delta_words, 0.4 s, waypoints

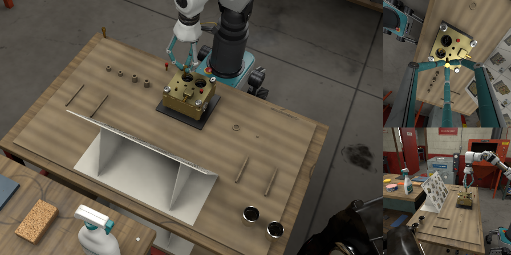R 49 1055 951, 0 100 1, -51 1 -86, 10, tips 0 -11 199, 11 6 199, -9 5 199. Base. Camera 1250, 5 83 56, 100 -7 0

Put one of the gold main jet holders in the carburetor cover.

R right 26 down 11 near 24 ccw 5 close 10t500508497i490494496m510494496 B500500500
